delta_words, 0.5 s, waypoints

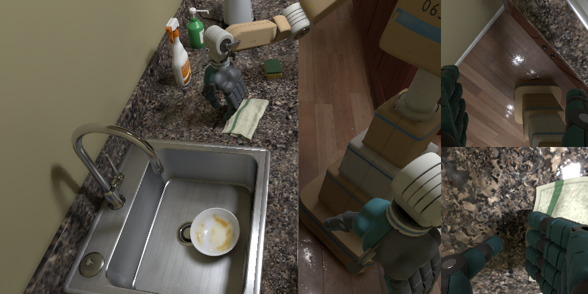R -46 739 817, -1 100 1, 92 1 -40, 37, tips 0 -33 180, 43 30 183, 14 30 183, -14 30 183, -43 30 183. L 252 613 199, 0 100 0, -58 0 82, 156, tips 0 97 180, 43 -93 183, 14 -93 183, -14 -93 183, -43 -93 183. Camera 1650, -6 77 64, 100 8 0

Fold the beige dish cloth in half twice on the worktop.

R left 2 down 3 tipaway 0 close 2t500501501i500499499m500499499r500499499l500499499 L right 0 tipaway 0
